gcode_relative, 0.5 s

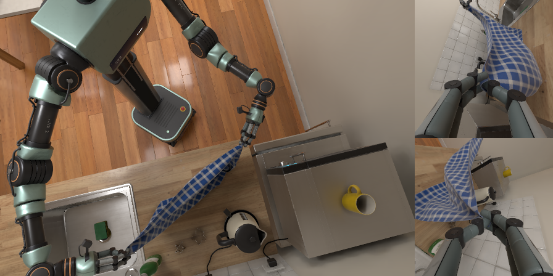R 527 -638 397, 69 53 -48, 55 4 83, 0, tips 0 3 143, 12 2 146, -12 5 147. L 684 -70 315, 16 -95 -28, -38 20 -90, 0, tips 0 3 145, 12 0 145, -12 -3 147. Camera 627 -266 1225, -9 14 -99, 85 52 0

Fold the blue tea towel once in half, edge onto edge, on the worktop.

T1 G91 G1 X5.6 Y-18.9 Z35.1 A5.0 B9.6 C-8.2 S0.0
T2 G91 G1 X54.5 Y-21.1 Z73.9 A1.6 B8.2 C8.6 S0.0
T2 M100 (thumb) 0.0 0.9 0.5
